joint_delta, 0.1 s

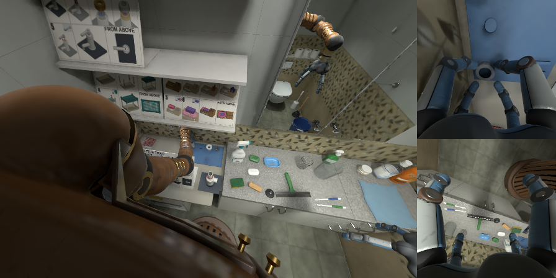R joints 105 76 -99 134 74 -93 -61, 388 -507 478, 0 0 -100, 0 100 0, 195, tips 0 -110 179, 109 0 179, 0 109 179, -109 0 179. L joints 14 24 33 55 -11 -70 26, 608 577 49, 9 4 -99, -37 -92 -7, 62, tips 0 41 179, 41 0 179, 0 -41 179, -40 0 179. Torso joints 687. Base. Head 33 54. Camera 96 38 1122, 49 32 -81, 54 -84 0

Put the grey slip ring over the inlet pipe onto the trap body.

L510509499467494524499499i500500500m500500500r500500500
